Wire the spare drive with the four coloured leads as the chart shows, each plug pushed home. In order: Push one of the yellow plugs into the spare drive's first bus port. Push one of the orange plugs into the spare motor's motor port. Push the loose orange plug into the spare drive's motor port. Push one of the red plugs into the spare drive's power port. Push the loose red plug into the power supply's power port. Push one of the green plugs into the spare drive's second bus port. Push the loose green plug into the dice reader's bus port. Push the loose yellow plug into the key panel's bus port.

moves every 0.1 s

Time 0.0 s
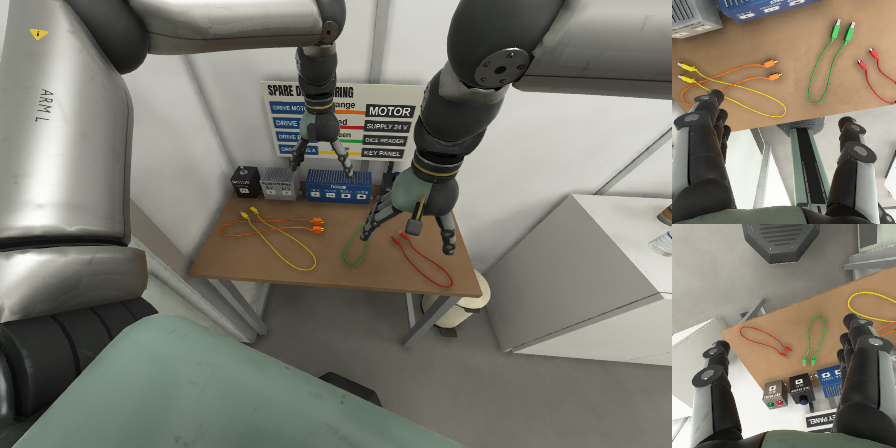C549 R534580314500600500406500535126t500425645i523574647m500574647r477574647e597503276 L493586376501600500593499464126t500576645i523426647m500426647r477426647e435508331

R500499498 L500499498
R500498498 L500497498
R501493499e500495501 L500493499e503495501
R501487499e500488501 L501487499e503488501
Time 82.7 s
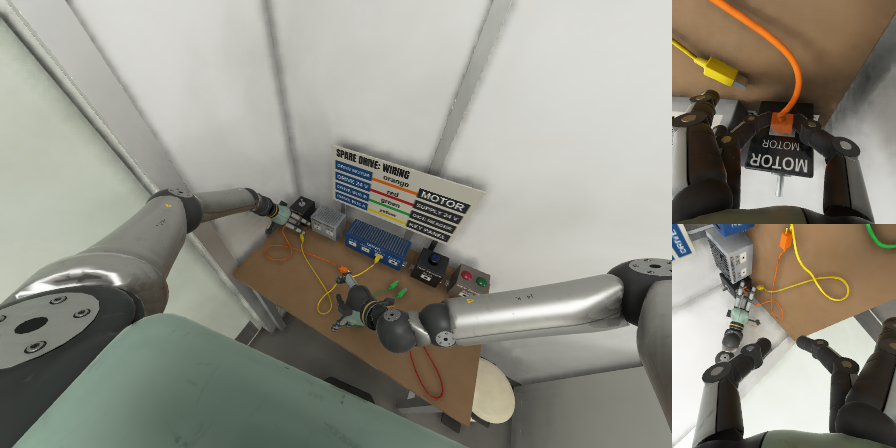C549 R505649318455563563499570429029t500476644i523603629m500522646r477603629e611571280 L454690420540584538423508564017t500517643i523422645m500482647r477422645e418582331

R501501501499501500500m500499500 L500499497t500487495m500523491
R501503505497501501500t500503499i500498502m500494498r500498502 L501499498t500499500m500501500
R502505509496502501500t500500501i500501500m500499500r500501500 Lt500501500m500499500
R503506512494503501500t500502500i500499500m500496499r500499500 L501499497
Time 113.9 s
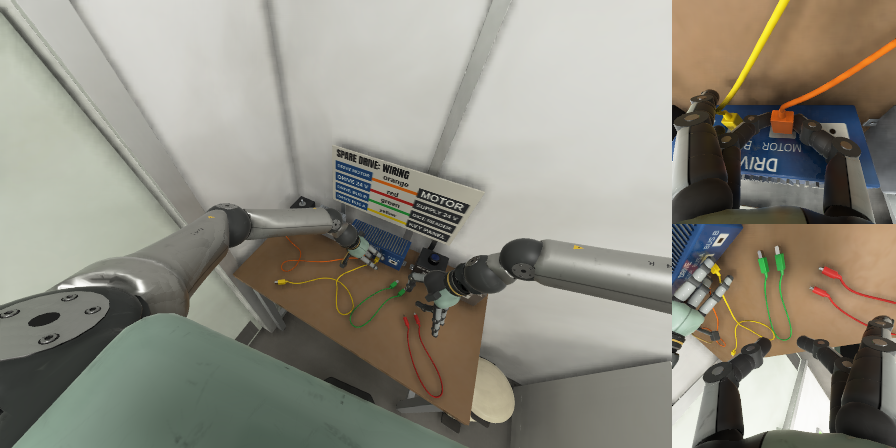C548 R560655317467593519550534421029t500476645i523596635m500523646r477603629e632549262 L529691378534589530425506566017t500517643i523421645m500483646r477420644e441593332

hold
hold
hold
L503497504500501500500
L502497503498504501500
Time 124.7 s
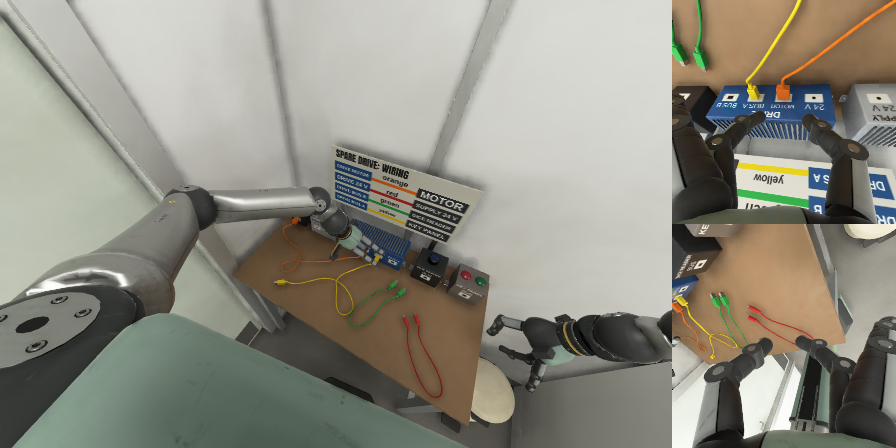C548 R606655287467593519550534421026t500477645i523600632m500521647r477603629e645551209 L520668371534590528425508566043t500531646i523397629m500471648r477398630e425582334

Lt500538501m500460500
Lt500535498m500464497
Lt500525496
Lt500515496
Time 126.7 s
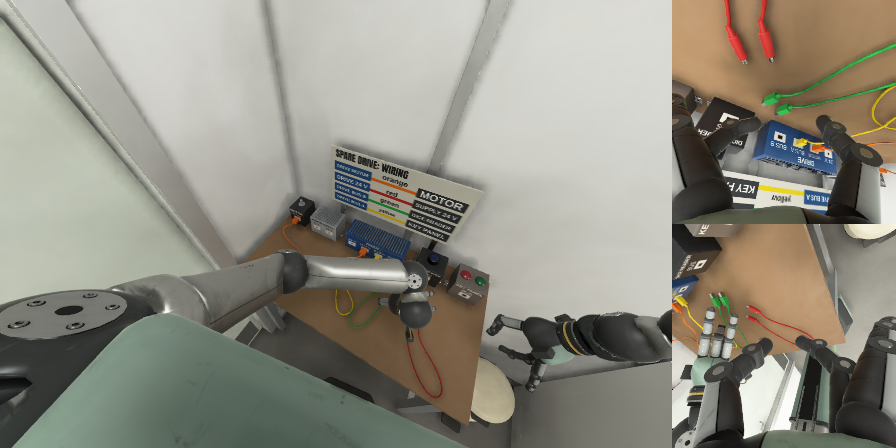C548 R606655287467593519550534421026t500477645i523600632m500521647r477603629e644551210 L553679324512588546401510506062t500548645i523397629m500468633r477398630e473611313

L524517464501485499500t500491490m500510497e530521457
L518519469501487499500t500491488m500510499e521513467
R498499500 L512519477500489499500t500490488m500506499e516505480
L506516488500493499500t500490492m500505500
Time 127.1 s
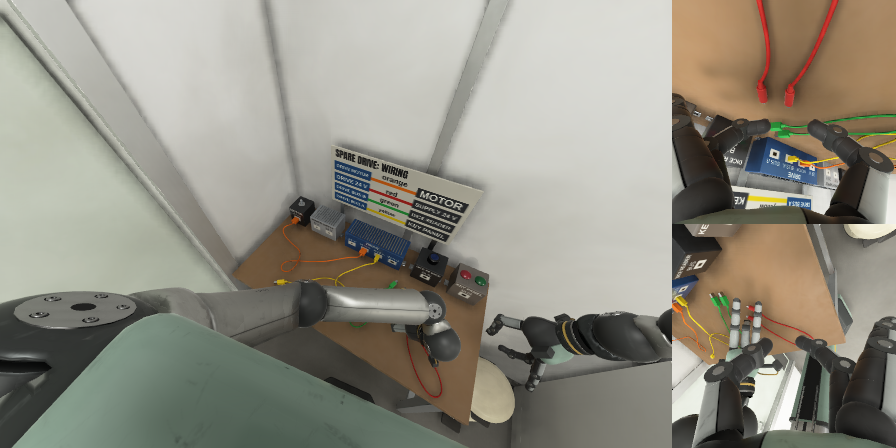C548 R606655288467593519550534421026t500477645i523600632m500521647r477603629e644551210 L563689310502588547402510484037t500533631i523397629m500479631r477398630e483618298

L501509496501497499500t500492496m500504500
L499503499t500493499
L499500499t500494501
Lt500493501
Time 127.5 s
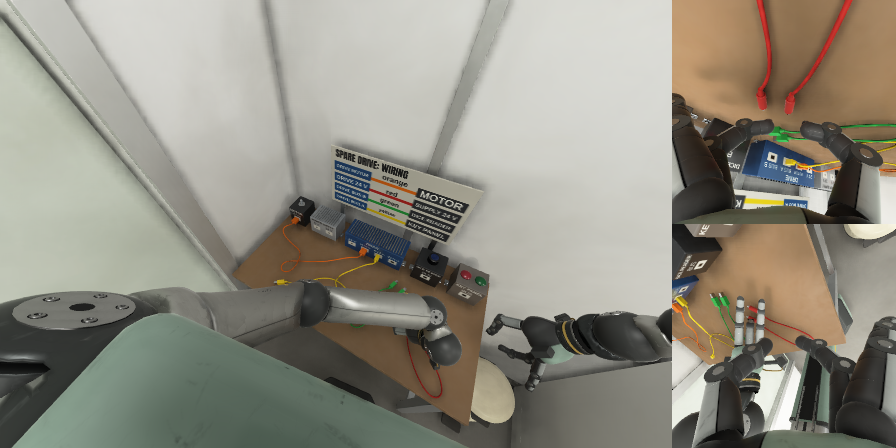C548 R606655287467593519550534421026t500477645i523600632m500521647r477603629e644551210 L563690309502588548402511483026t500526629i523397629m500482631r477398630e485617297

hold
Lt500496500
Lt500500499m500501500
L499509500499500500500t500501500
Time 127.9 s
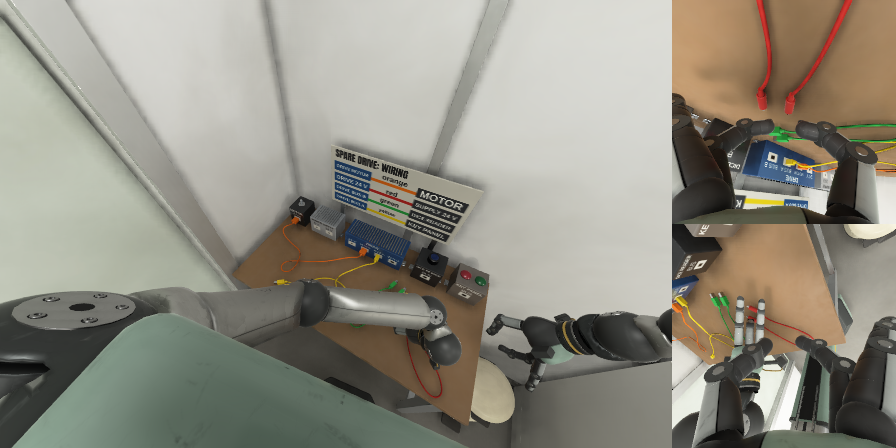C548 R606655287467593519550534421026t500477645i523600632m500521647r477603629e644551210 L563691309502588548402511483022t500522629i523397629m500483631r477398630e485617298

L498521500t500498500
L498524500t500497499i500502501m500505498r500501500
L499519500t500499500i500501501m500501500r500500499
L499513500t500497500i500499500m500503500r500499499
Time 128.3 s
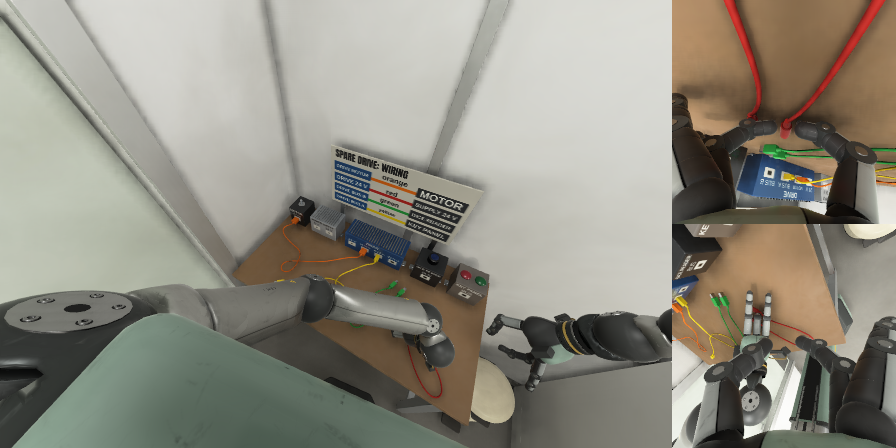C548 R606655287467593519550534421026t500477645i523600632m500521647r477603629e644551210 L563700310501588548402511483017t500520628i523398630m500485630r477401632e487615299

L498507499t500495500m500504501
L498506499t500496501
Lm500505500
L499504499500499500500t500498503m500505500
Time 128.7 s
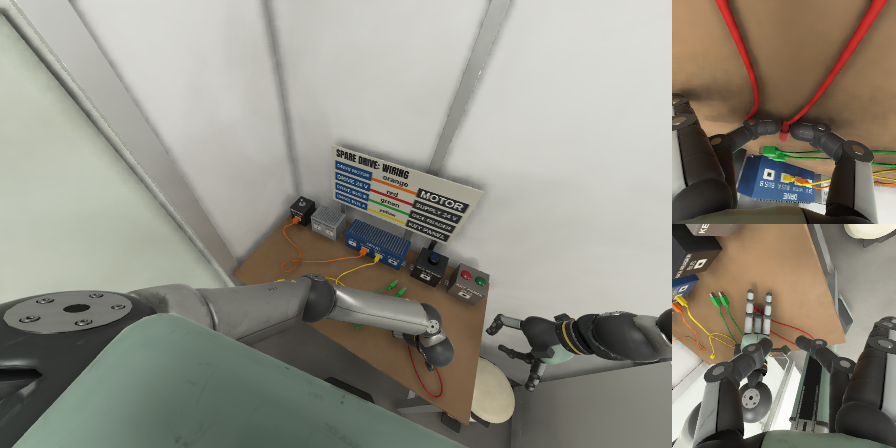C548 R606655288467593519550534421026t500477645i523600632m500521647r477603629e645551211 L563701310501588548402511483008t500515626i523398630m500490630r477400631e488614299

L499504499t500499503m500505500
Lt500502502m500502499
Lt500496498i500501501m500512492r500501500
Lt500490495i500504504m500520485r500503503
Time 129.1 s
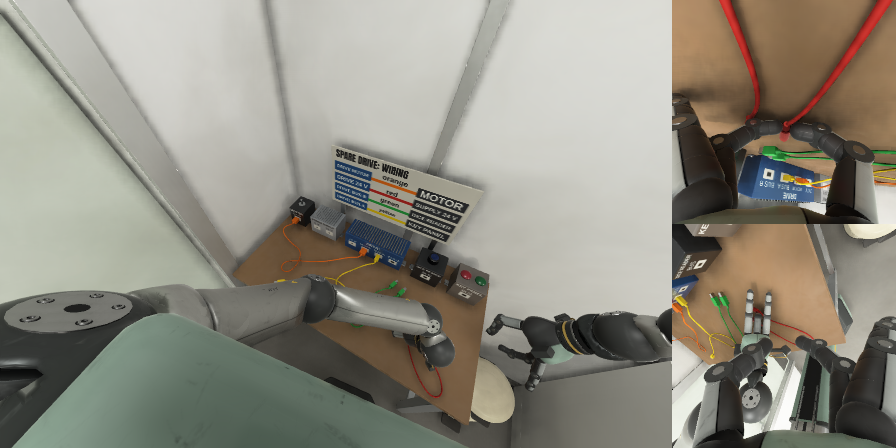C548 R606655288467593519550534421026t500477645i523600632m500521647r477603629e645551211 L563701310501588548402510482007t500516626i523399630m500491631r477400632e488614299

Lt500487494i500507506m500523482r500506505
Li500508506r500506505
Lt500486494m500525482r500506505
Li500507506m500525481r500505504
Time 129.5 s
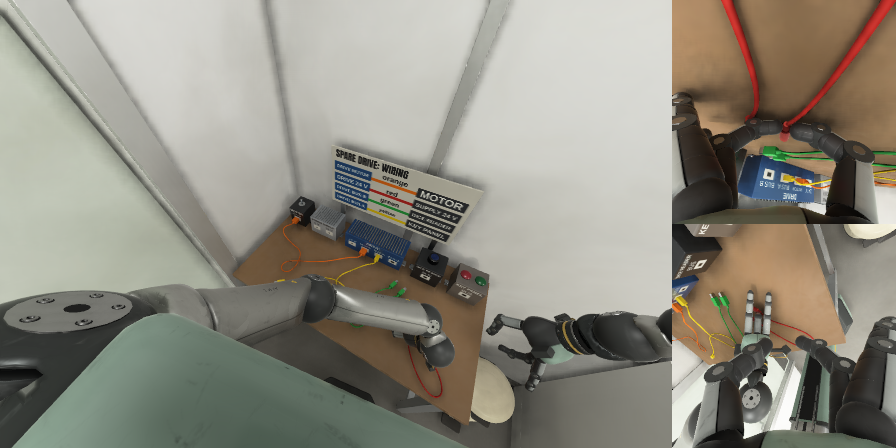C548 R606655288467593519550534421026t500477645i523600632m500521647r477603629e645551210 L563701310501588548402511482007t500515626i523402633m500491631r477407637e488614299

hold
hold
hold
Lt500486493i500506505r500501501
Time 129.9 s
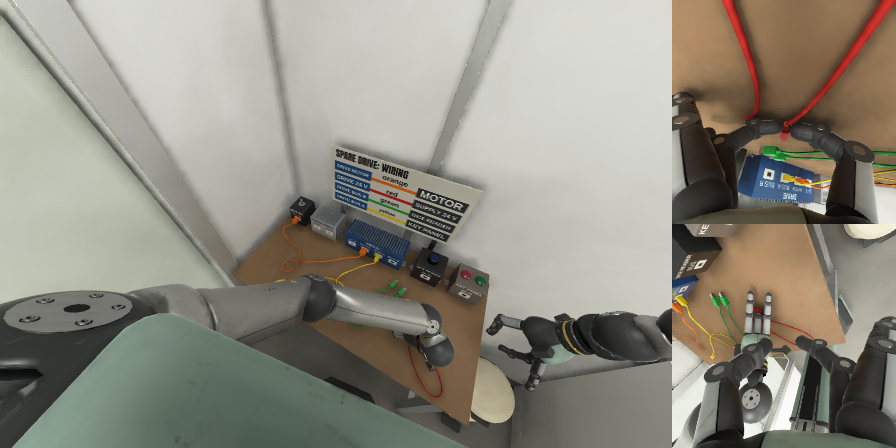C548 R606655288467593519550534421026t500477645i523600632m500521647r477603629e645551210 L563701310501588548402511482007t500515626i523403634m500491631r477410639e488614299

hold
L498503499
L498502500i500508506
L497501500t500485493m500524481
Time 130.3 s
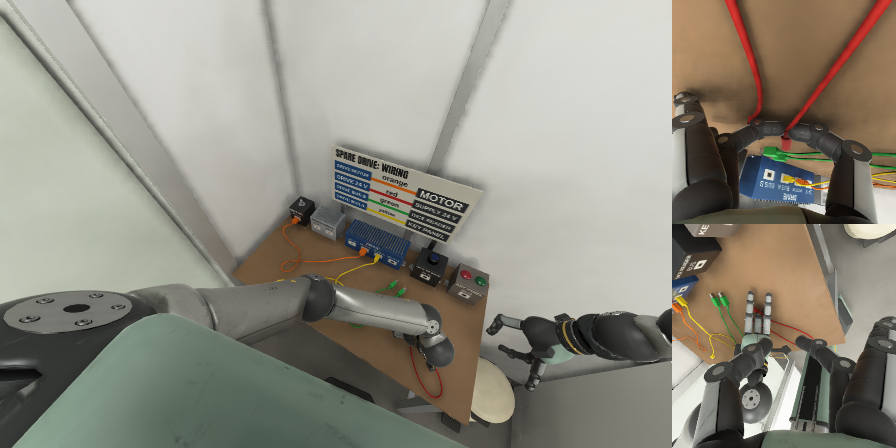C548 R606655288467593519550534421026t500477645i523600632m500521647r477603629e644551210 L564701310502588547402512482000t500513625i523405635m500495629r477412641e487614299

Lm500522484
hold
Lm500523483
Lt500486493
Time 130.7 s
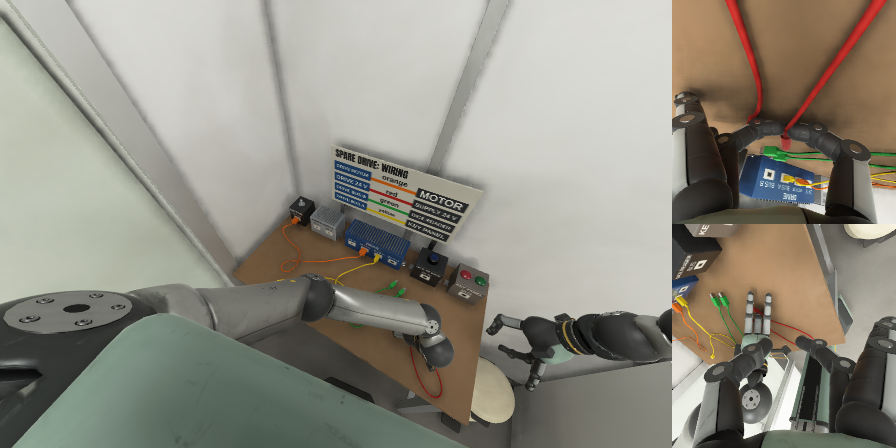C548 R606655288467593519550534421026t500477645i523600632m500521647r477603629e644551210 L563701310502588548402512482000t500512626i523405636m500495630r477412641e487615299

hold
L497500500
L497496500
L497490500m500525481
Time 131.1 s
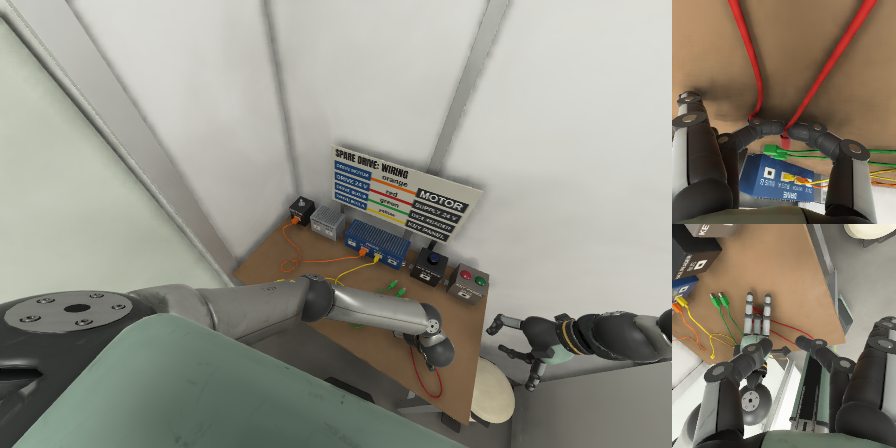C548 R606655287467593519550534421026t500477645i523600632m500521647r477603629e644551210 L563700310502588548402511482000t500512626i523408638m500494630r477412641e487615299

L498482499
L495475501t500488494m500522484
L480471508t500489495m500520486
L465471519500501500500t500487493m500522483
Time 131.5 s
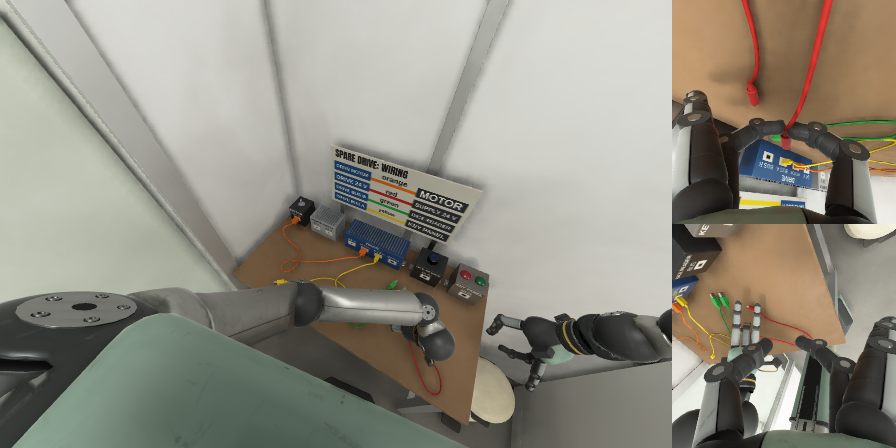C548 R606655287467592519550534421026t500477645i523600632m500521647r477603629e644551210 L557689312502588547402511483000t500512627i523411640m500494631r477412641e480619298

L456477531499505499500t500486492m500525481e447516506
L456485539499510498500m500525480e442502524
L457490543498516496500
L458495543496520495500
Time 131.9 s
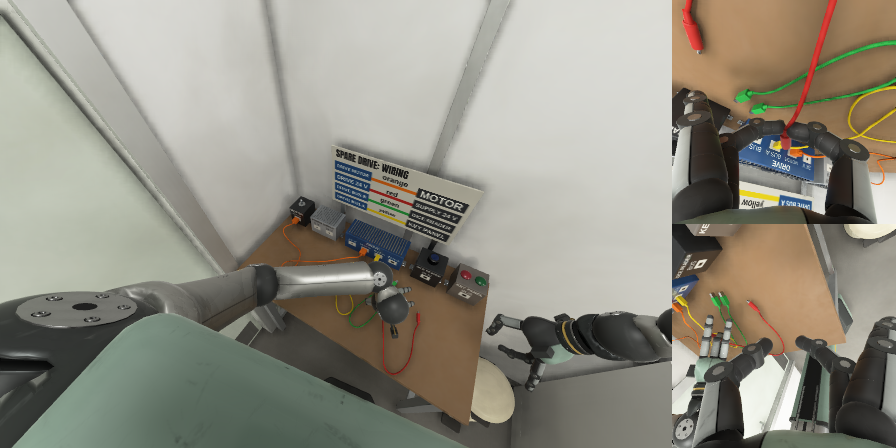C548 R606655287467593519550534421026t500477645i523600632m500521647r477603629e645551210 L540683329514589543401515501000t500512627i523411640m500494631r477412641e456619309

L456498544495523495500t500486492
L456500543494525494500
L459500544494526493500
L462501547495525492500
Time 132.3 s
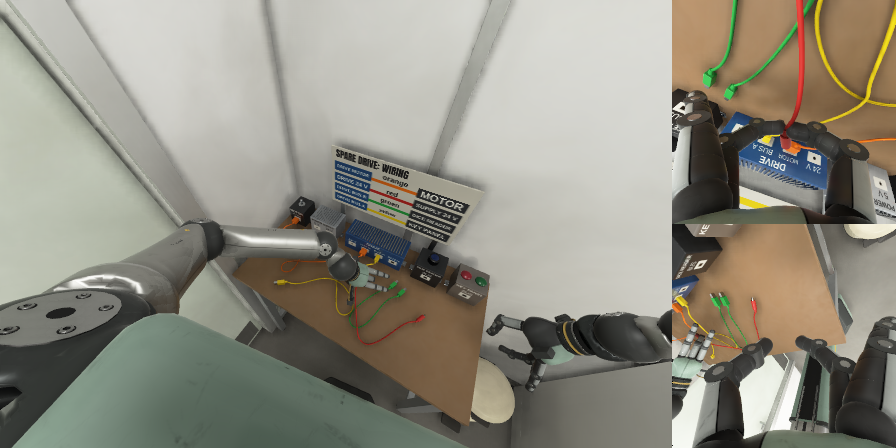C548 R606655287467593519550534421026t500477645i523600632m500521647r477603629e645551209 L523683348534590527409524534000t500511627i523411640m500494631r477413641e426599325

L465504551496523493500
L470510551497519494500
L480519550498514496500
L489522545498508497500
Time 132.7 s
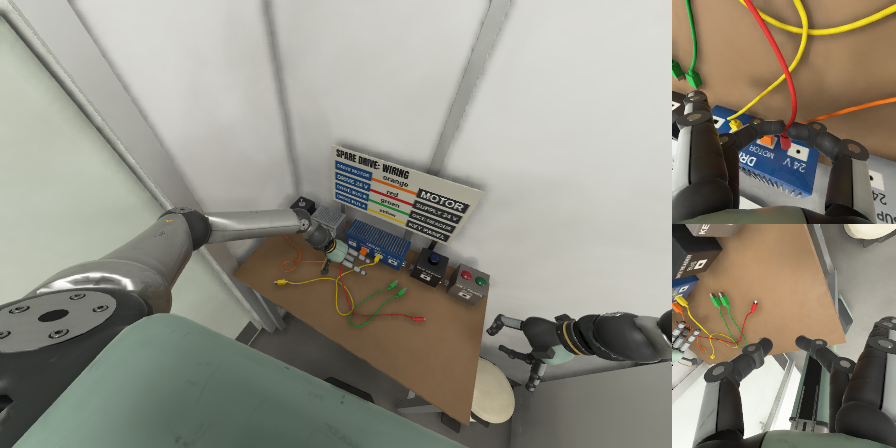C548 R606655287467593519550534421026t500477645i523600632m500521647r477603629e645551210 L513690370546588513423532555000t500511627i523411640m500494631r477413641e419592327

L499513528499503499500
L503505515
L504501507501500500500
L502500503t500490495i500501500m500520486r500500499
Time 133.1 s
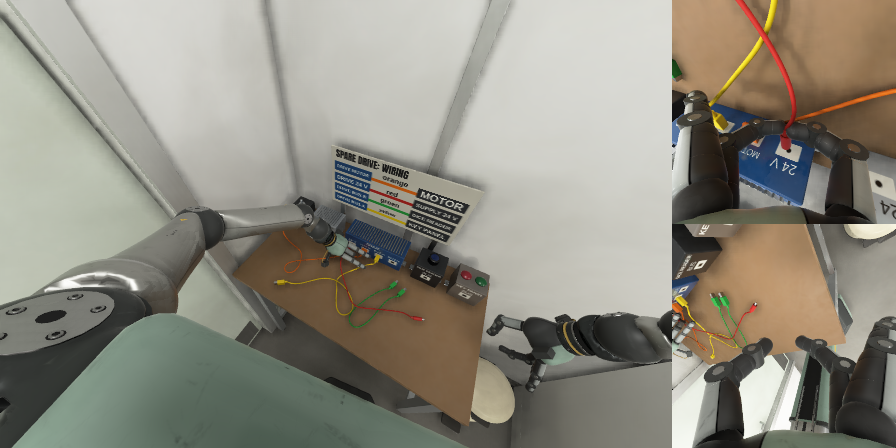C548 R606655287467593519550534421026t500477645i523600632m500521647r477603629e645551209 L514693376547588511424533556000t500511627i523411640m500494631r477413641e426593329

L500499501t500493497i500502501m500515490r500501500
Lt500494498i500501500m500513492
Li500503502r500497498
Li500504502m500514491
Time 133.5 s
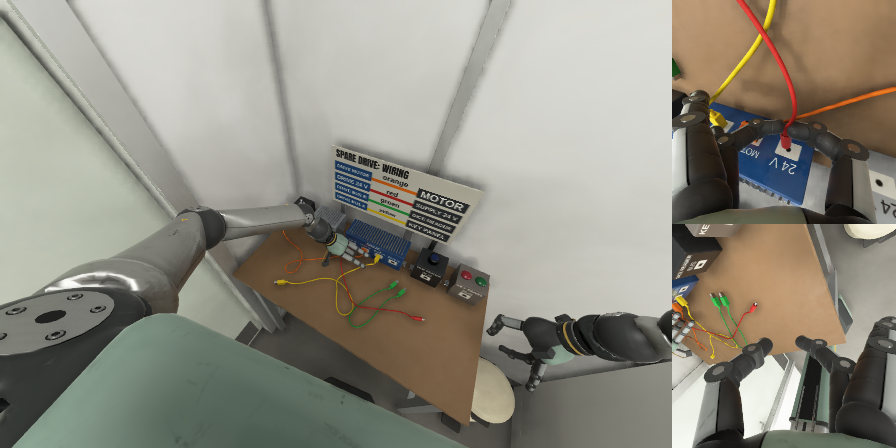C548 R606655287467593519550534421026t500477645i523600632m500521647r477603629e645551209 L514693377547588512424533556000t500512628i523414642m500494632r477417644e426593329

hold
L499500502499501500500
L499500505i500502501r500495497
L499500505499501500500
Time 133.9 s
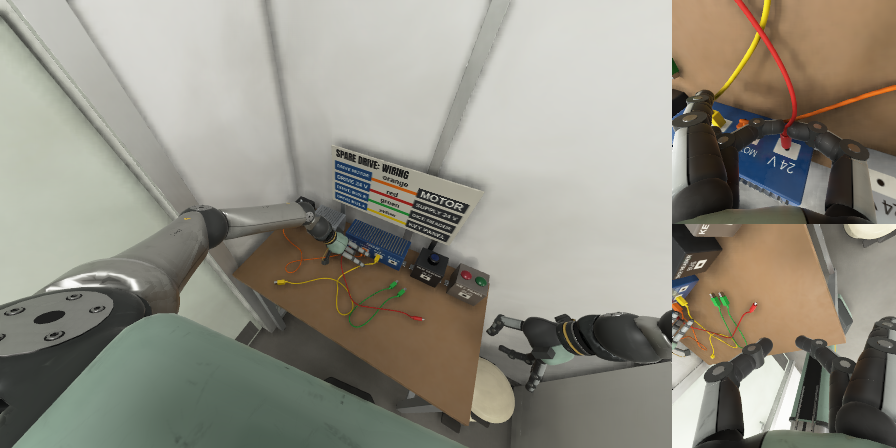C548 R606655287467593519550534421026t500477645i523600632m500521647r477603629e645551209 L514693378547588510425534556001t500512628i523418643m500494632r477415642e428593329

L500501503
L501500503
L501499503
L501499504
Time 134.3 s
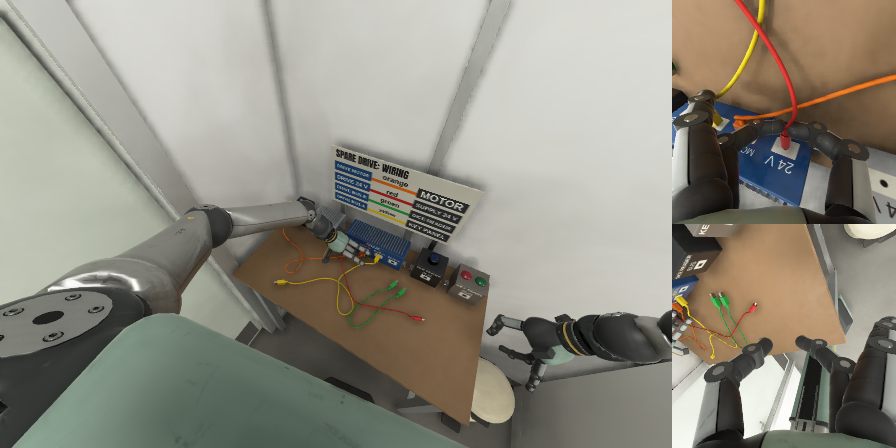C548 R606655287467593519550534421026t500477645i523600632m500521647r477603629e645551209 L515693380547588509425534557001t500512628i523419644m500494632r477411640e430593330

L501499503
L502499504t500492496i500501500m500515490
L502498504t500491495m500518488
L502498505t500489494i500501500m500520486
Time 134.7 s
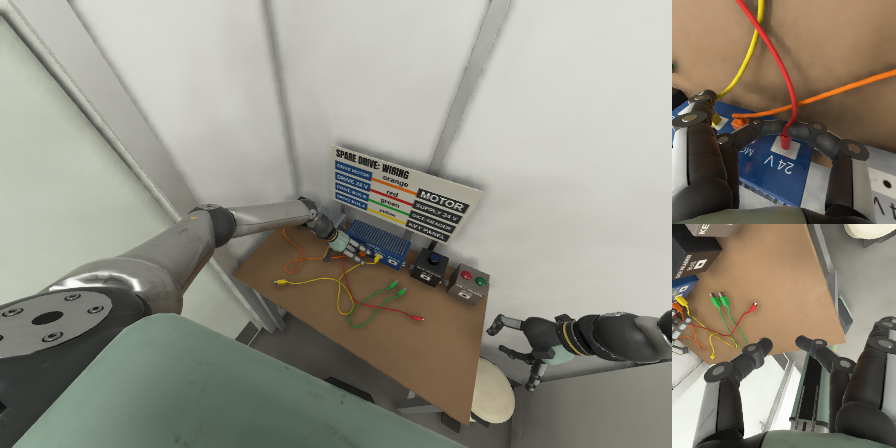C548 R606655287467593519550534421026t500477645i523600632m500521647r477603629e645551210 L515693381547588509425534557000t500512628i523420644m500494631r477411640e432593331

L503498507t500488493i500502501m500522483
L504498509t500486491m500525480
L504497510t500485491i500502501m500526479
L505497510
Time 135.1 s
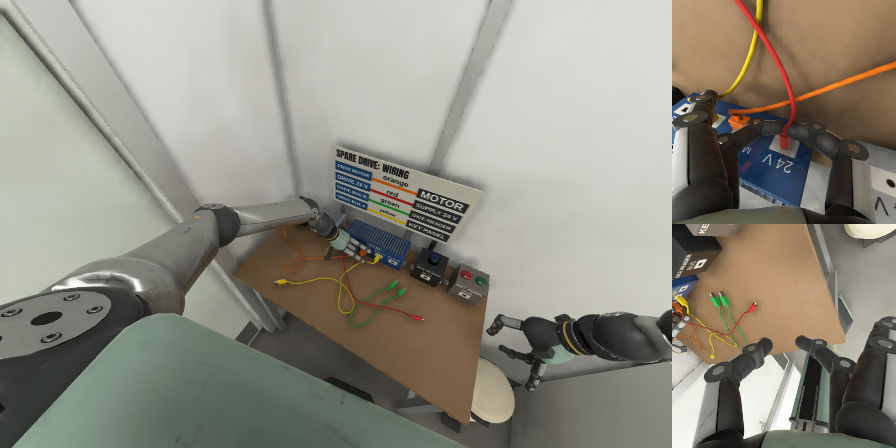C548 R606655287467593519550534421026t500477645i523600632m500521647r477603629e645552210 L516694383547588509425534557000t500511627i523421645m500494631r477411640e434593331

hold
L499500500500500500500i500501500
hold
L500500501
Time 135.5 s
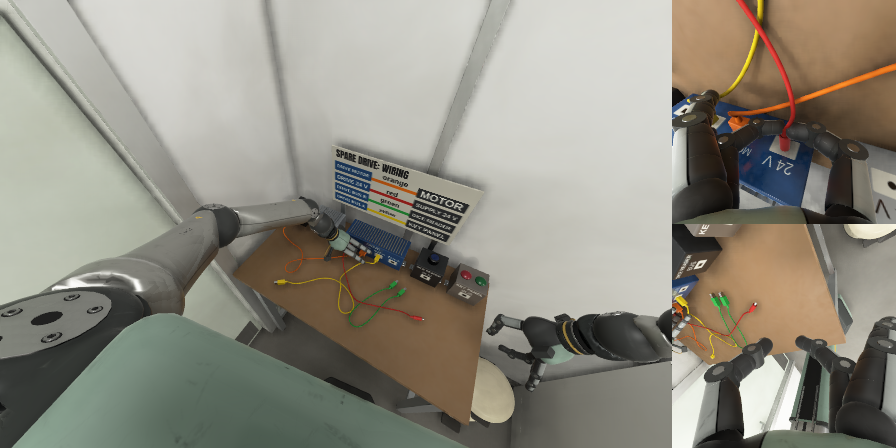C548 R606655287467593519550534421026t500477645i523600632m500521647r477603629e645551210 L516694382546588509425534557000t500511627i523422645m500494631r477411640e434593331

hold
hold
hold
hold
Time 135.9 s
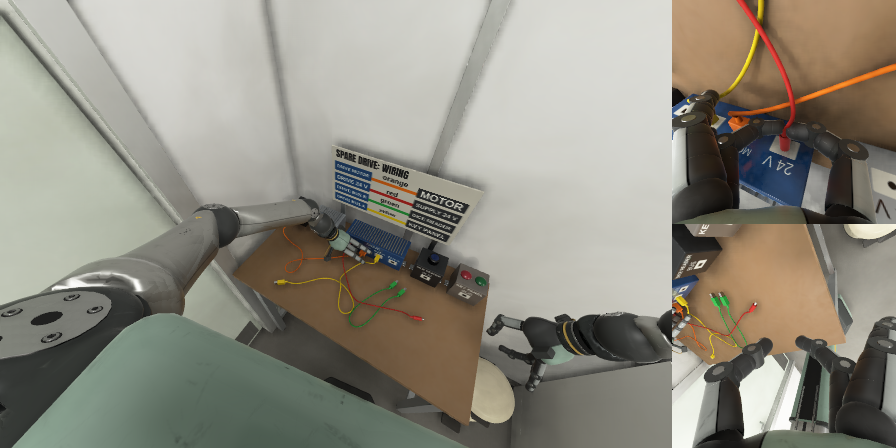C548 R606655287467593519550534421026t500477645i523600632m500521647r477603629e645551210 L516694382546588509425534557000t500511627i523422645m500494631r477411640e434593331

L499499500
L498499499
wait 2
Lt500488493i500501501m500524482
Lm500523483
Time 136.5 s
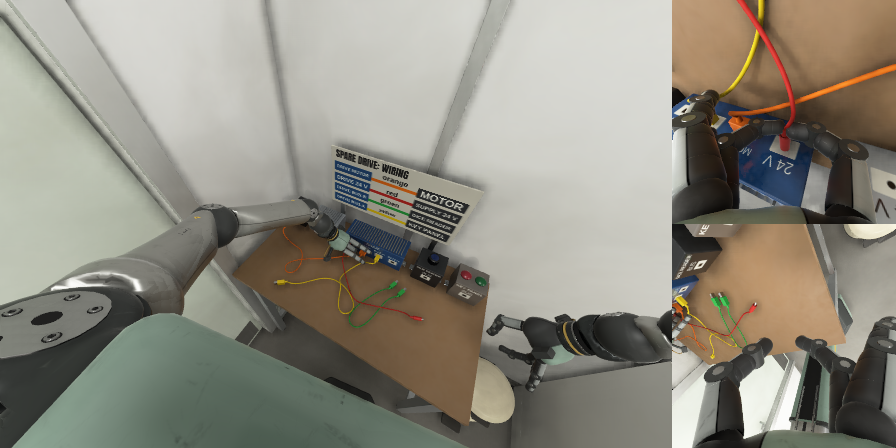C548 R606655287467593519550534421026t500477645i523600632m500521647r477603629e645551209 L516694382547588509425534557000t500511627i523422645m500494631r477411640e433593331

Lt500492496i500503501m500518488r500501501
Lt500494498m500514492
Lt500495498i500501500
L499500500t500498499i500493497m500507494r500496497
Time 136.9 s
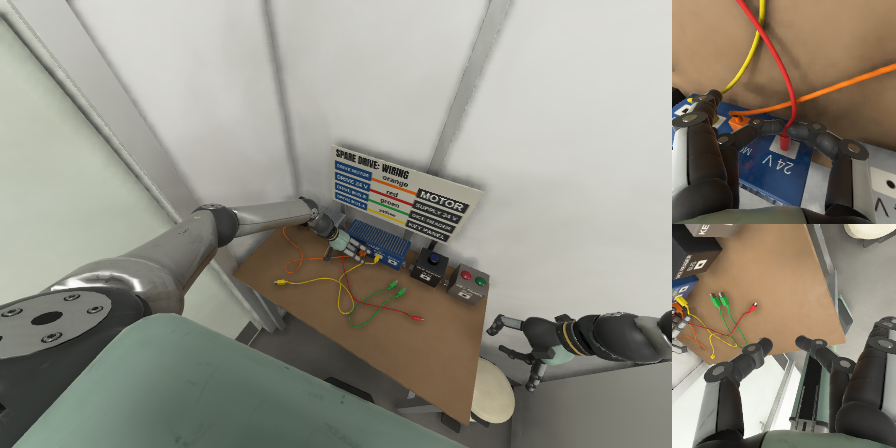C548 R606655287467593519550534421026t500477645i523600632m500521647r477603629e645551209 L516694382546588509425534557000t500512628i523424646m500494632r477413641e433593331

L500500501t500505501i500483491m500495498r500490493
Lt500510503i500476485m500487499
L499499500t500511503m500486499r500492494
L498496499t500509501i500487490r500494495
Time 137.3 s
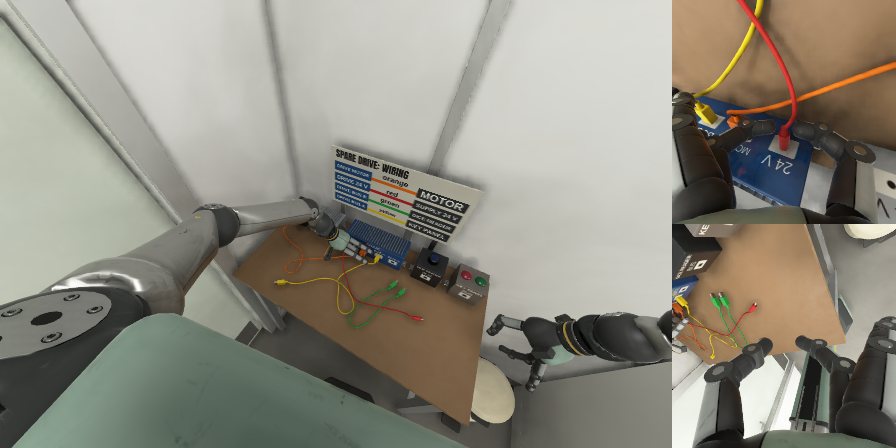C548 R606655287467593519550534421026t500477645i523600632m500521647r477603629e645551209 L516694382546588509425534557020t500520630i523402632m500482630r477403634e434593331

L496492499t500504499m500495500r500495495
L492485498t500501499r500496496
L491479494t500497500i500499499m500501501
L499473484t500496500m500501500r500496496
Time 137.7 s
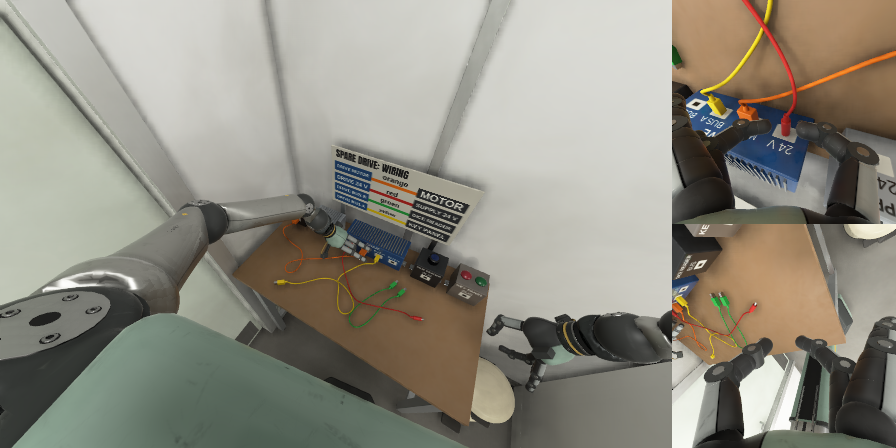C548 R606655287467593519550534421026t500477645i523600632m500521647r477603629e645551209 L513688381546588509425534557025t500522629i523398629m500479630r477402633e428590331

L512470472t500493498i500502502m500506497r500497497
L523476466501504500500t500499500i500499500m500503500r500495496
L530485462502509500500t500499499i500501501m500505498r500496496
L533491459503514499500t500496498i500505504m500509497r500499499
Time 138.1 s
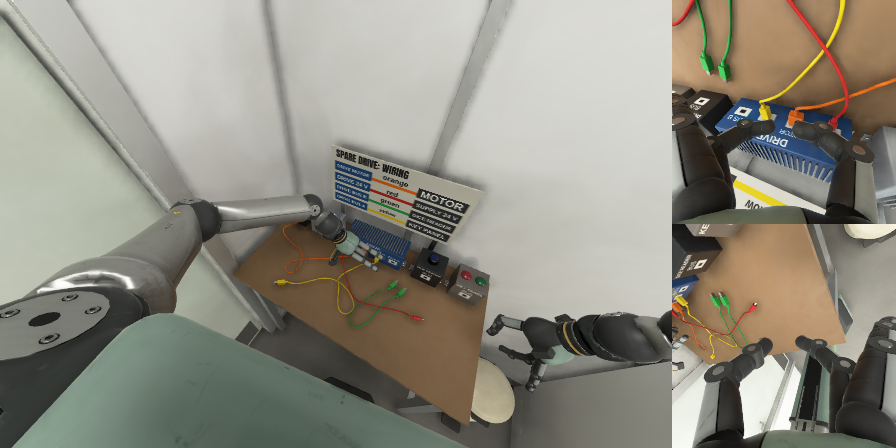C548 R606655287467593519550534421026t500477645i523600632m500521647r477603629e645551210 L524678365547588507430532564017t500518628i523399630m500484629r477401632e425589331

L533493458504518499500t500501500i500501500m500501500r500497497
L534495458505521499500t500502501i500496496m500497502e521499506
L534497460505522499500i500495496r500496497
L535499459506523499500
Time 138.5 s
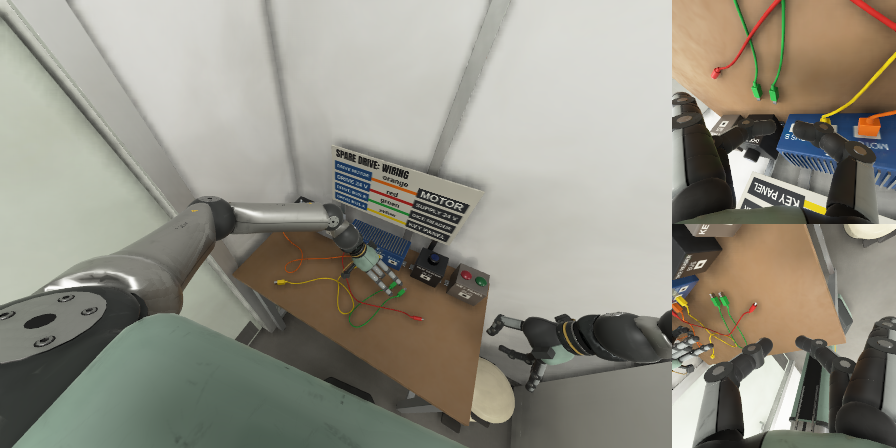C548 R606655287467593519550534421026t500477645i523600632m500521647r477603629e645551209 L540676347549587498455527585018t500519629i523401633m500483630r477401633e433589333

L535502460506523499500i500496496r500496496
L534504461505523499500i500497497r500497497
L534506461505523499500
L533510462506522499500i500496496
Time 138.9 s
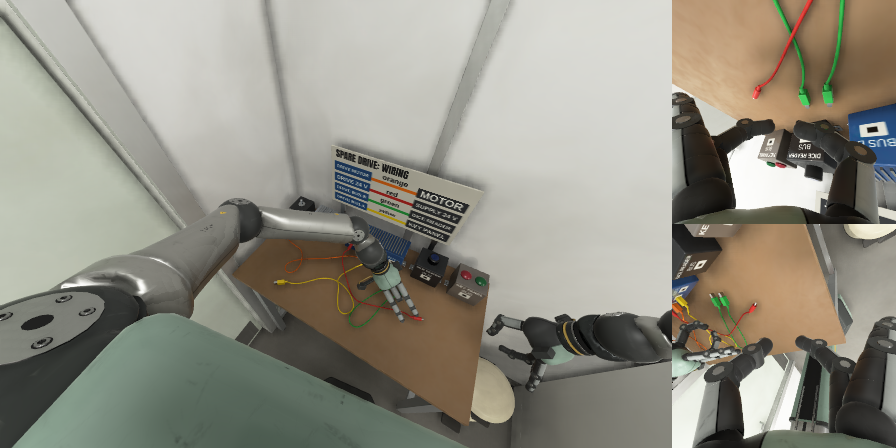C548 R606655287467593519550534421026t500477645i523600632m500521647r477603629e645551209 L555679329548587488488520597019t500519629i523401632m500483630r477398629e447591333

L533514464506522499500i500496496
L528518470505520500500
L524521476504517499500
L514520486503512499500
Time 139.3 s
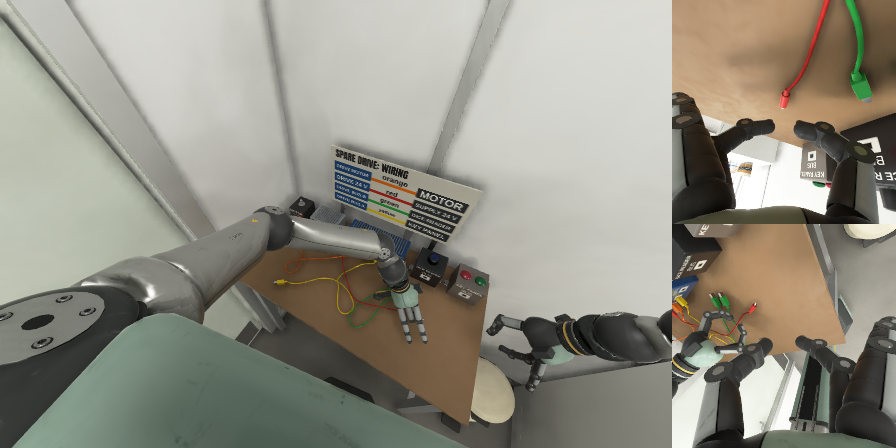C548 R606655287467593519550534421026t500477645i523600632m500521647r477603629e644551210 L566687318545588482514513598019t500520629i523401632m500483630r477398629e464594330

L504515494502508500500
L499508498502504500500
hold
hold
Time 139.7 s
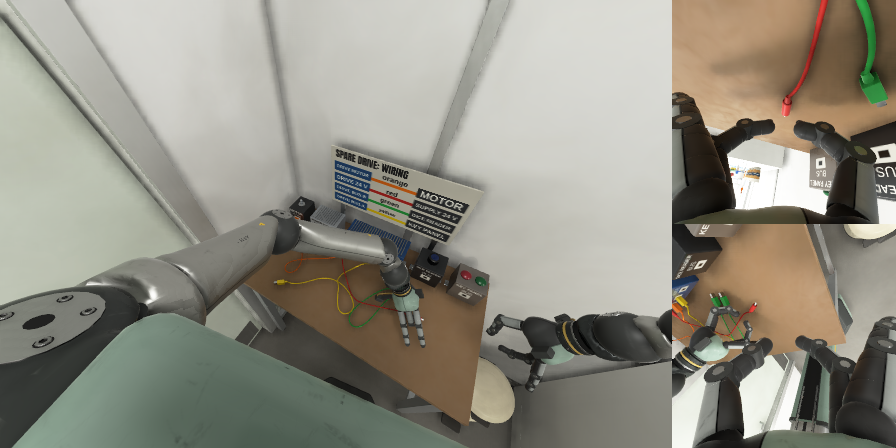C548 R606655287467593519550534421026t500477645i523600632m500521647r477603629e644551210 L567691317543588481521511597019t500520629i523401632m500483630r477398629e468595328

L499499499
L500501499
L501511498
L501521497
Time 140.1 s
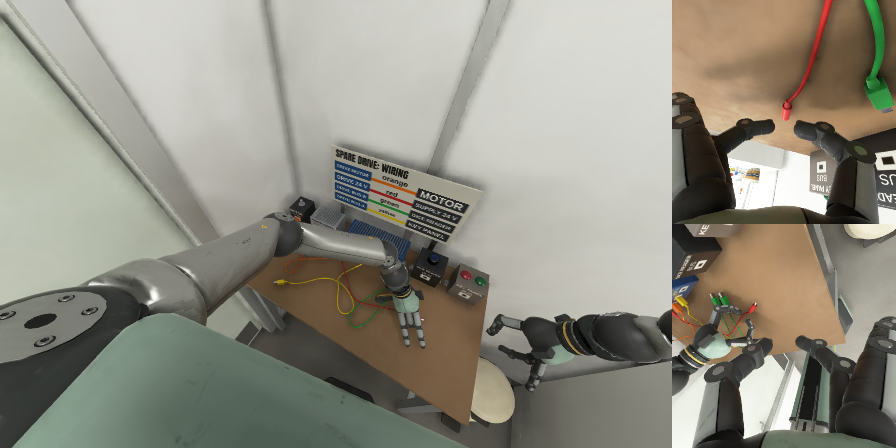C548 R606655287467593519550534421026t500477645i523600632m500521647r477603629e644551210 L568695316543588481521511597019t500520629i523401632m500483630r477398629e469596327

L500521498
L500516499500500499500t500498500i500497497m500501500
L499510499t500495500m500505500
L498505499
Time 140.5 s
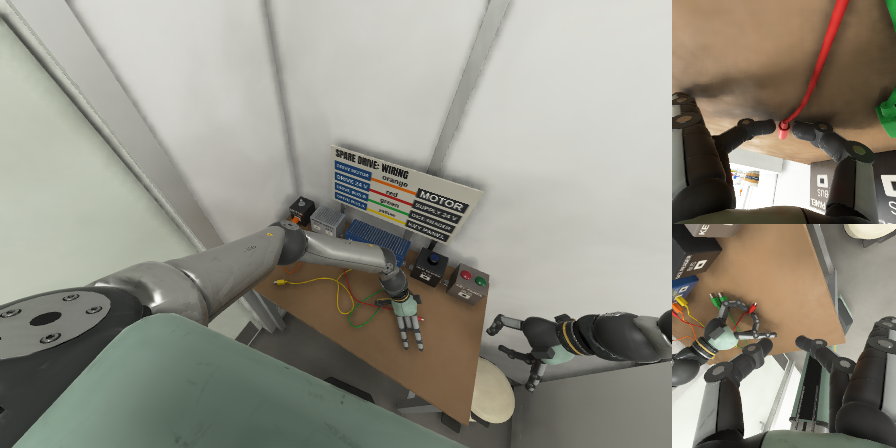C548 R606655287467593519550534421026t500477645i523600632m500521647r477603629e644551210 L569701316544588481521511597017t500518628i523401632m500484630r477398629e472599324

Lm500505500
Lt500498501m500505500
L497503497t500498501m500505500
Lt500498501m500505500
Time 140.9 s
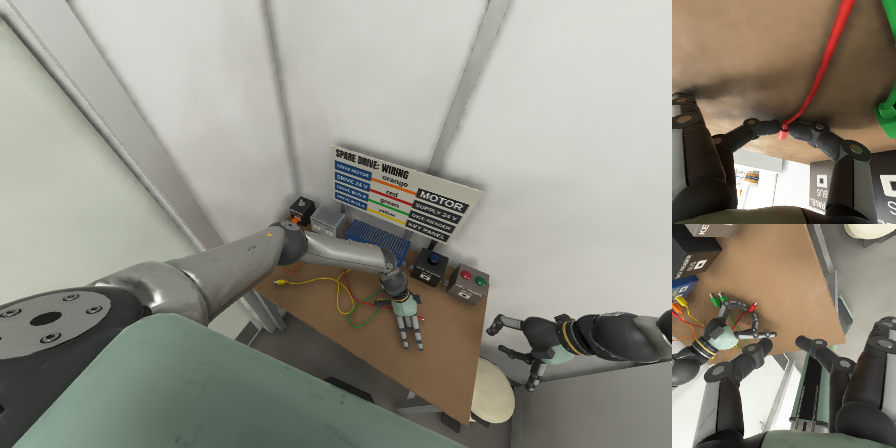C548 R606655287467593519550534421026t500477645i523600632m500521647r477603629e644551210 L569701317544588481521510597008t500514628i523401633m500489631r477398629e472599324

Lt500499500m500504498r500501501
Lt500493496i500499499m500514490r500505504
Lt500488492i500502502m500522483r500506505
Lt500486491i500505504m500524481r500506505
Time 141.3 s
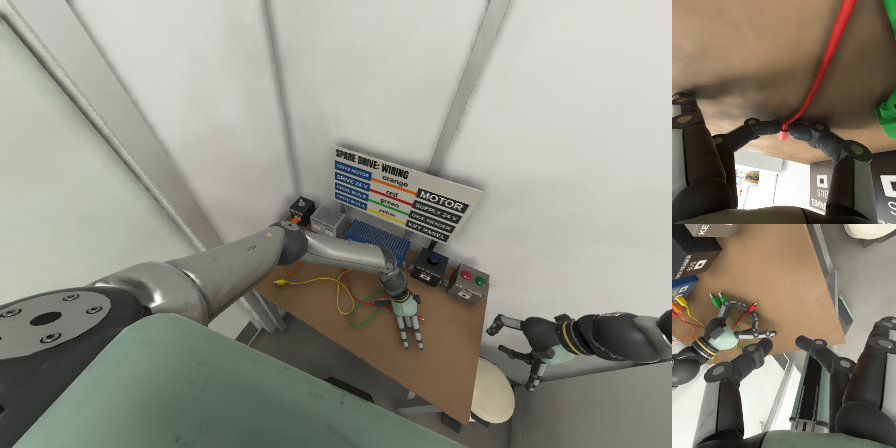C548 R606655287467593519550534421026t500477645i523600632m500521647r477603629e644551210 L569701316544588481521511597007t500514627i523402633m500490631r477402633e472599324

Lt500485491i500506505m500525481r500506505
Li500507505r500506505
Li500508506r500507505
L498502499r500507504
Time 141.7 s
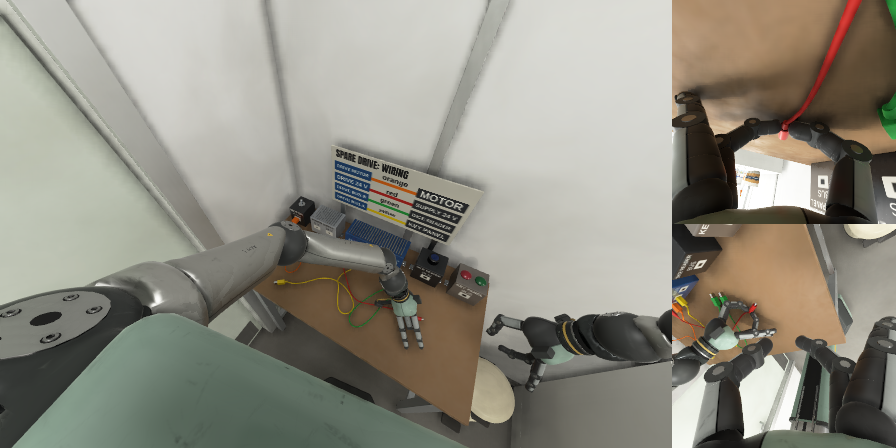C548 R606655287467593519550534421026t500477645i523600632m500521647r477603629e645551210 L569701316544588480521511597007t500514628i523405636m500490631r477409638e472599324

L498501499500500500500r500506504
Lr500506504
L498500500i500506504m500525480r500507504
Lt500485491r500504502
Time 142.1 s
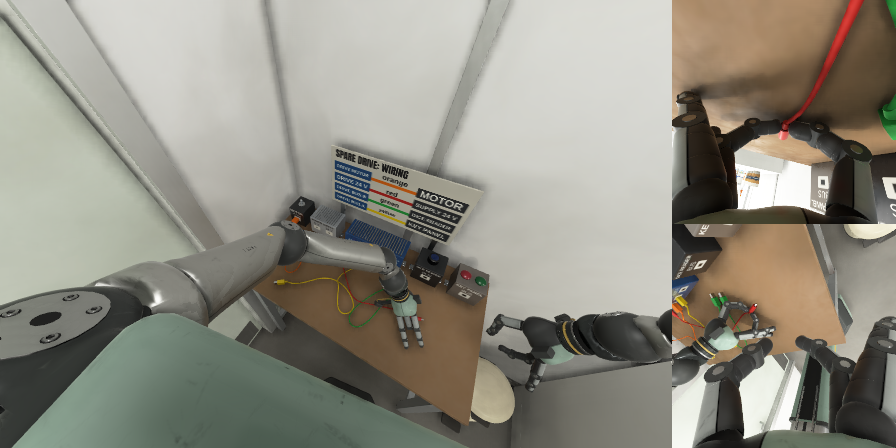C548 R606655287467593519550534421026t500477645i523600632m500521647r477603629e644551210 L568701316543588480521512597007t500514628i523406637m500490631r477417643e472599324

hold
L499500500r500501500
Lr500502501
hold
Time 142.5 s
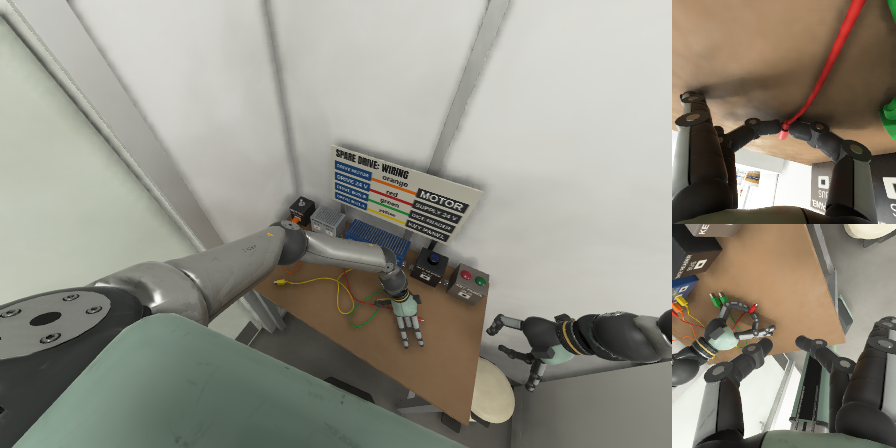C548 R606655287467593519550534421026t500477645i523600632m500521647r477603629e645551210 L568700316543588479521513597007t500514629i523408638m500490631r477419644e472599324

L499497501r500503501
L499491501
L499483501
L496476501m500522483r500502501e493487511
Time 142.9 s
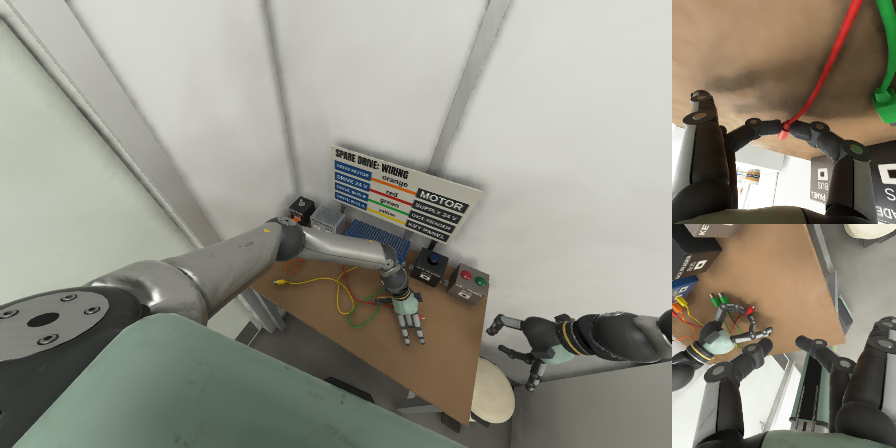C548 R606655287467593519550534421026t500477645i523600632m500521647r477603629e644551210 L568695316544588480521512597006t500515629i523415642m500491631r477422645e470598325

L480472500t500488492i500498499m500517488r500503501
L462472500t500492495i500498499m500512493r500504502
L452478509500497500500t500491494i500497498m500513492r500502501
L450483518500492500500t500489493m500515490r500499500
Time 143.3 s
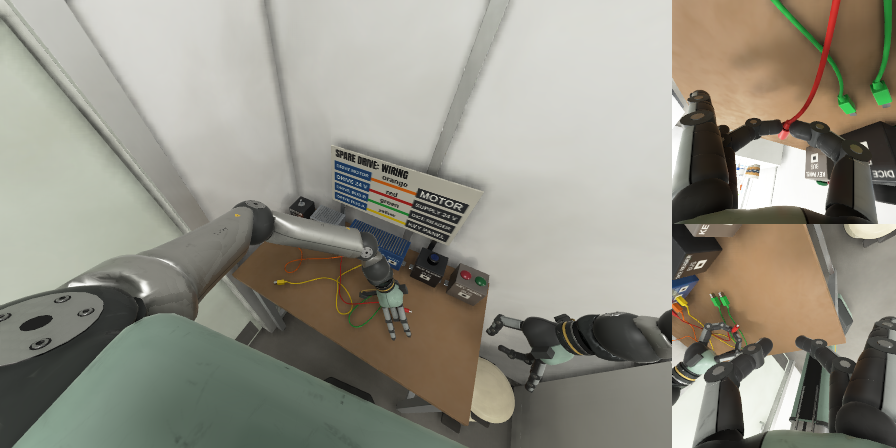C548 R606655287467593519550534421026t500477645i523600632m500521647r477603629e644551210 L552685319544588482517511598007t500515629i523414642m500491631r477425646e454592332

L451489523499486500500t500488491m500517488
R498500500 L452492526499482500500t500486490m500519486
R492502504499500499500 L453494528499480500500t500487491m500519487
R485504511499499498500 L454495529499479500500t500490494m500513492r500502500e454492494
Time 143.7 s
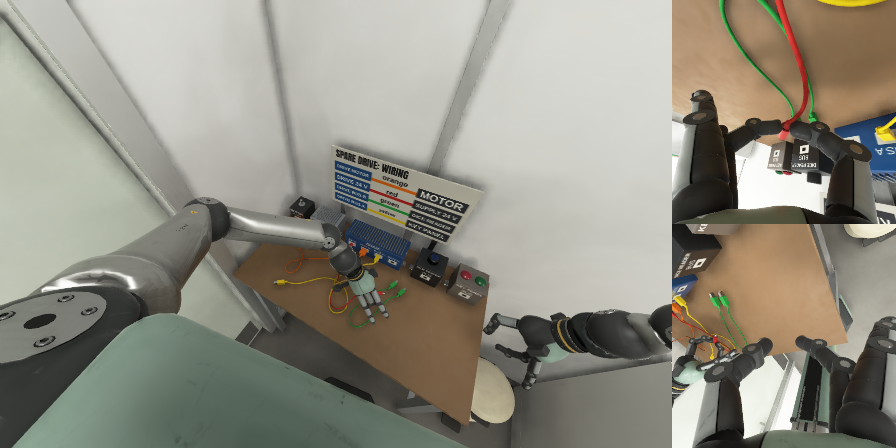C548 R604656289468593518551533420026t500477645i523600632m500521647r477603629e645552212 L532682331547588494489512599007t500515629i523415642m500491631r477423646e430589332

R477507522498499496500 L455497531499478500500t500492494m500511493r500501500e459491492
R470509531497499495500 L455497534500478500500e462491490
R466511535497499495500 L457498533500478500500r500499500e466492489
R466513536497499494500 L458499533500478500500e470493489
